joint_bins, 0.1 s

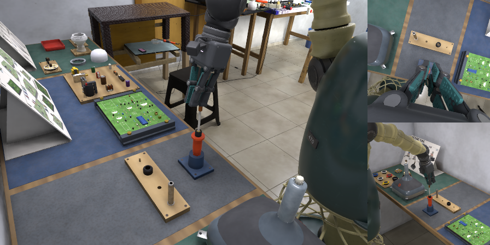R joints 166 14 38 125 -32 -42 26, 545 12 239, 22 13 -97, 49 -87 0, 9. Torso joints 430. Camera 613 614 567, -5 -83 -55, -100 4 4

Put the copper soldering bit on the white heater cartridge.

127 130 129 128 125 127 131 0 128
